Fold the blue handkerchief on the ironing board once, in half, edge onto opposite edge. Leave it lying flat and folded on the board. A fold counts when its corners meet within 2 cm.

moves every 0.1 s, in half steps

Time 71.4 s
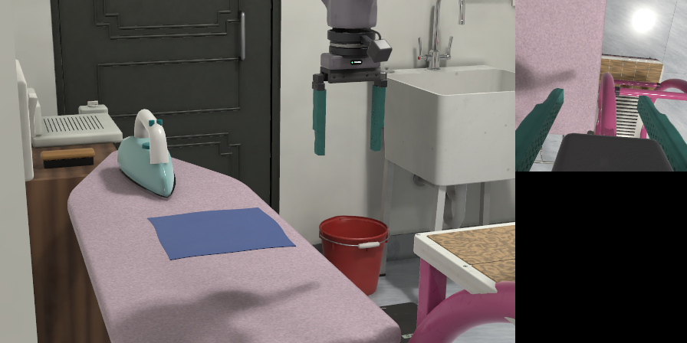C516 R531579556500600500595500531080e593447528

R500498498
R490500509500492500500
R475506523500480500500
R455512541500466500500
R440516555500454500496
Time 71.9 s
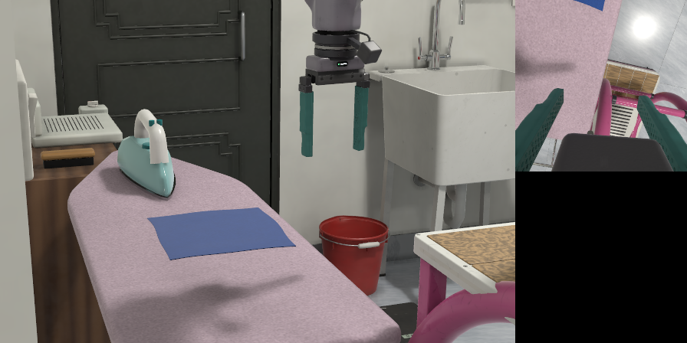C516 R524581562500600500588500547076e588449532

R430520563500446500500
R428522564500444502500
R428524564500442502500
R430526563500442502497
R430532563500444500500
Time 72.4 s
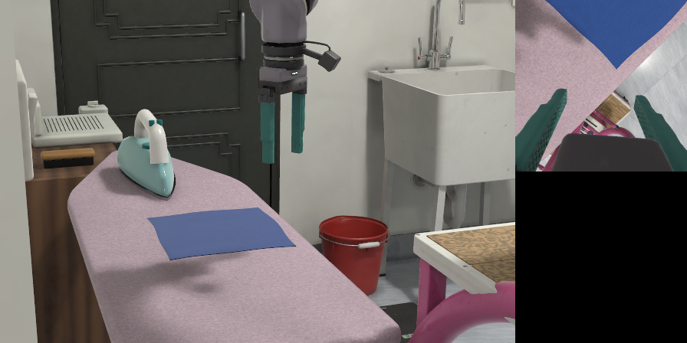C516 R505588579500600499554500584073e574460547

R431534561502444501500
R433540561502444501500
R435544560500444502500
R438552557500444500500
R442556554500444502500
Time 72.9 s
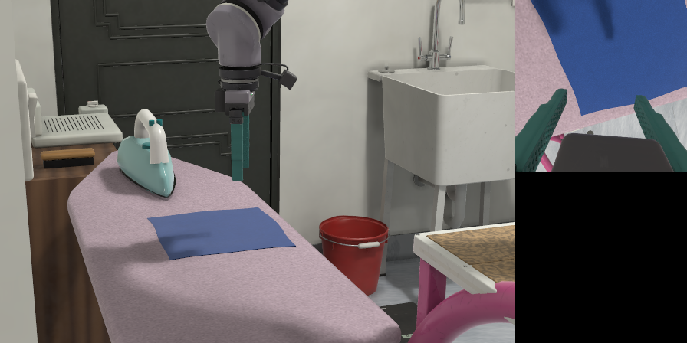C516 R488600595501600500506500600073e561478563

R447558544500448502500
R460556537500454502500
R473548523502464501500
R483536515502474501500
R489520507500484502500
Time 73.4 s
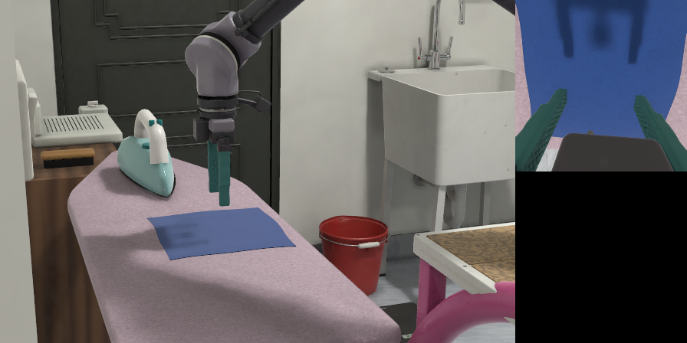C516 R479613603500600500472500596073e554494573

R497508503
hold
hold
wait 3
R503494497
hold
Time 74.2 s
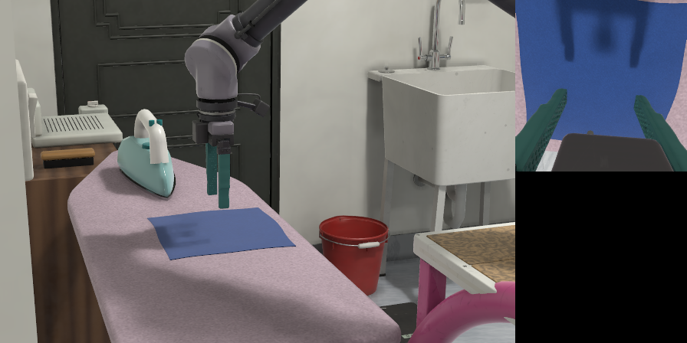C516 R479614603500600500471500596073e554495574

hold
R501498498
hold
R501506496
R500536494
R502564491
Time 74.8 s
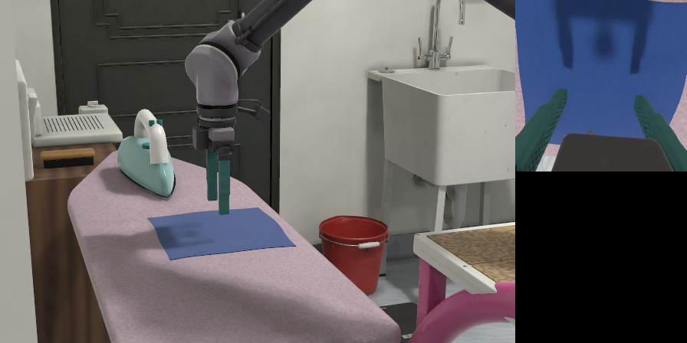C516 R479619602500600500471500596073e553496574

R502564491500498500500
R501542496
R501524498
R501516498
R501508498
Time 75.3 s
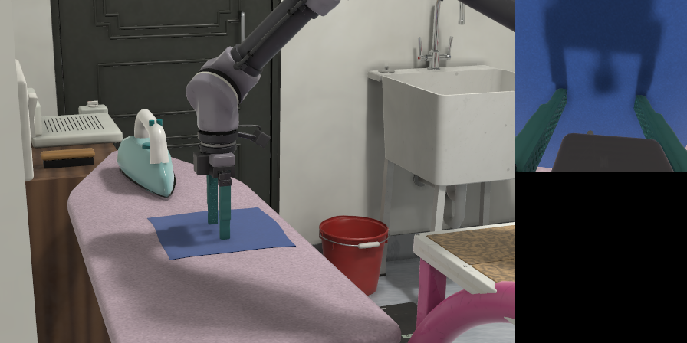C516 R479628602500600500470500595073e550502575

R501506498500500500497
hold
hold
hold
hold
R501502498
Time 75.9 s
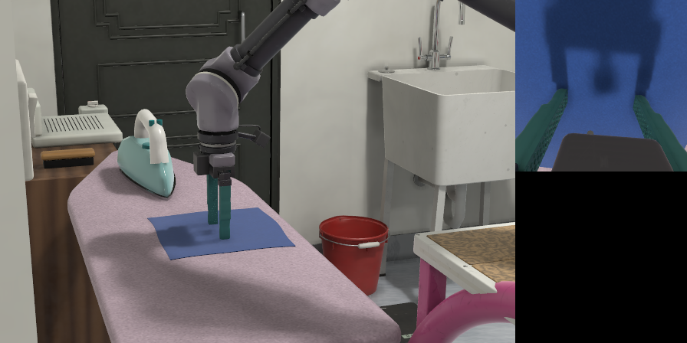C516 R479627602500600500470500595071e550502575

R501500498500500500492
hold
R501500498500500500492
hold
R501500498500500500492
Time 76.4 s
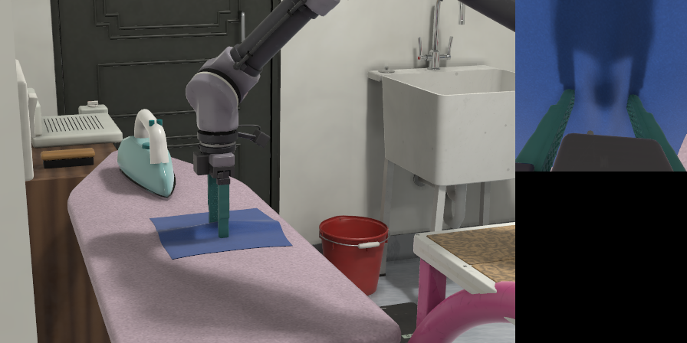C516 R479627602500600500470500595049e550502575

hold
R501500498500500500492
hold
R501500498500500500492
hold
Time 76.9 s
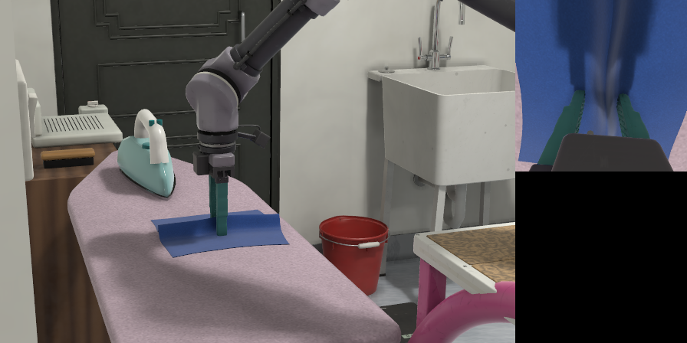C516 R479627602500600500470500595034e550502575

R501500498500500500492
hold
R502500500500502500492
hold
R501500498500500500492
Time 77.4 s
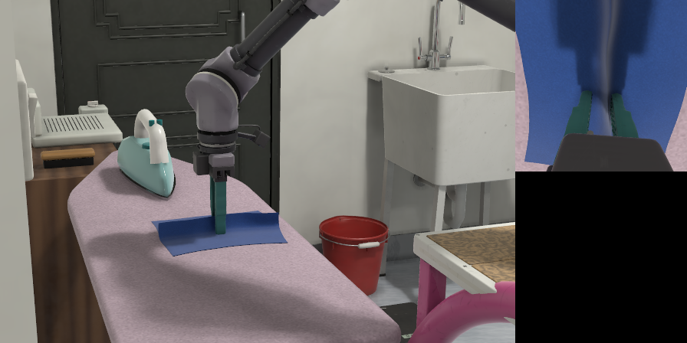C516 R479627602500600500471500596012e550502575

hold
R501500498500500500495
hold
R501500498500500500497
hold
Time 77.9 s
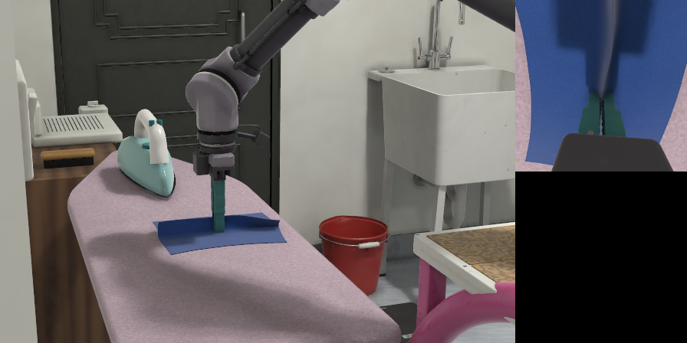C516 R479627602500600500470500595002e550502575

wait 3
R503494497
R502466493
R505434488
R508416475
R513420462
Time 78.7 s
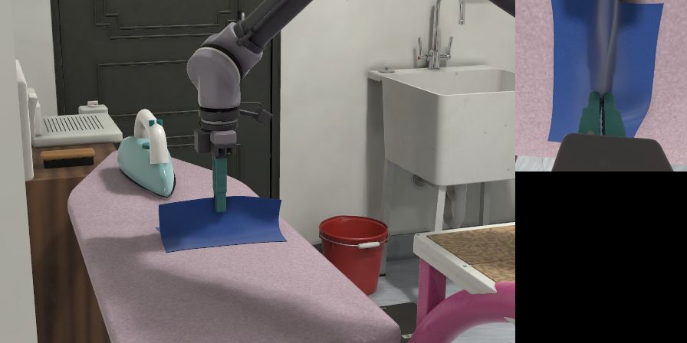C516 R480615599500600500470500596002e553494572

R518442442
R524466426
R528486414
R529498412
R528520414
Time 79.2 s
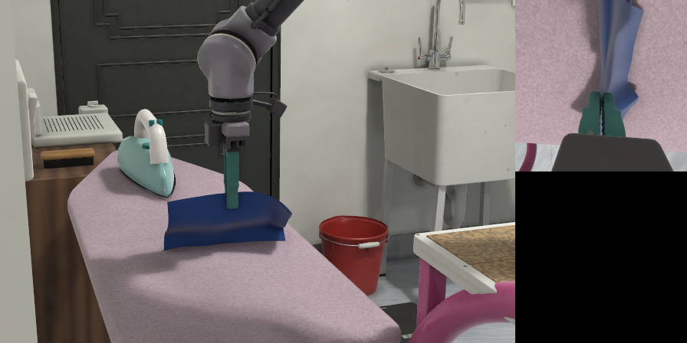C516 R486610579500600500470500596002e557481563

R524542424
R521558431
R521560437
R518550450
R513538464500500500514
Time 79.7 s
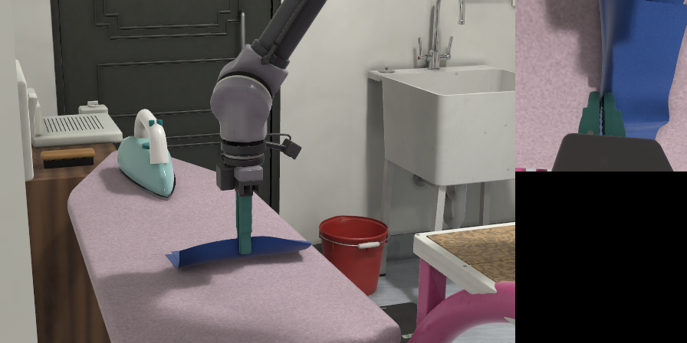C516 R491624563500600500470500595002e551483557

R509520477
R504506484
R503498489
R503496489
R506496484
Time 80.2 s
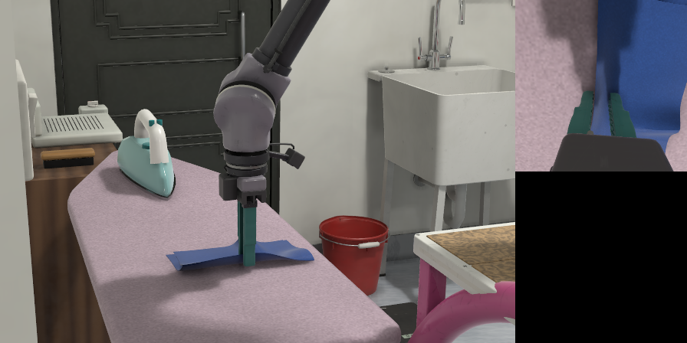C516 R492625560500600500470500596016e550483555

R509494479
R510490473
R509484469
R509470471
R509456477500500500534
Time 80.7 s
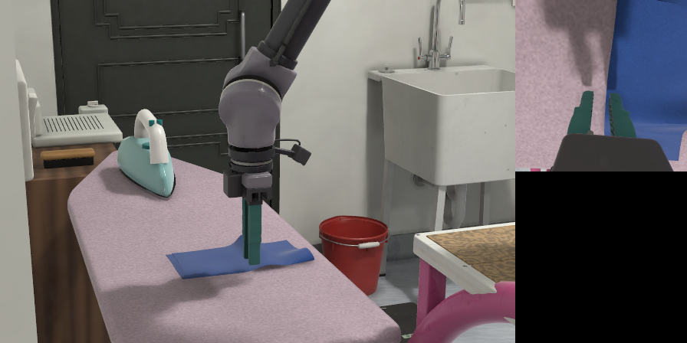C516 R495621553500600500470500596016e551480551

R506450484
R505456488
R502472493
R501488498
hold
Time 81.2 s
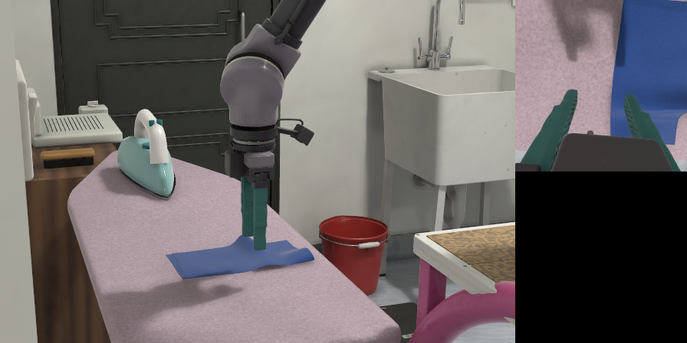C516 R495614551500600500470500596050e555474548

hold
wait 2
R496496524
R493494551
R493498576
R500506581
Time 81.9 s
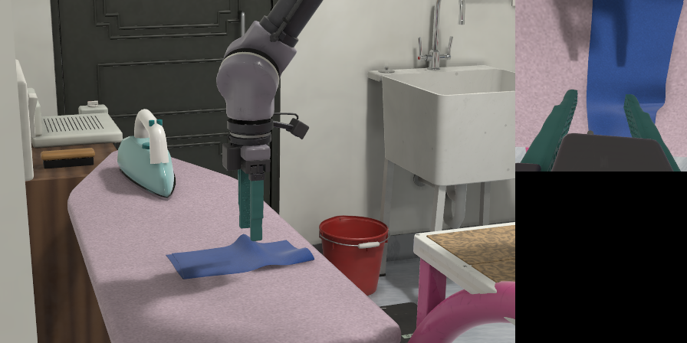C516 R494614563500600500470500596050e556476553

R513522573
R524534554
R536540534
R542542518
R538534511
